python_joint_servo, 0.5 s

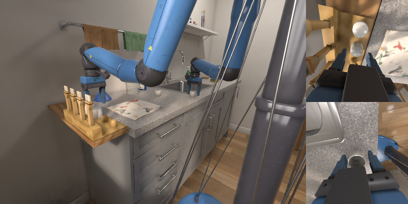R joints 33 -2 104 0 -102 56, 369 -400 937, 0 0 -100, -100 -2 0, 66. L joints 9 15 93 0 -108 -8, 517 283 990, 0 0 -100, 1 -100 0, 62. Torso joints 829. Base. Camera -110 573 1199, 64 -70 -31, -74 -68 1
right.servo_j([0.569, -0.033, 1.818, 0.000, -1.787, 0.986])
right.gripper.move(0.066)
left.servo_j([0.151, 0.259, 1.622, -0.002, -1.883, -0.144])
left.gripper.move(0.062)
torso.move(0.829)
base.move(0.000, 0.000, 0.000)

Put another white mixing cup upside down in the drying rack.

right.servo_j([0.566, -0.035, 1.821, 0.000, -1.788, 0.988])
right.gripper.move(0.058)
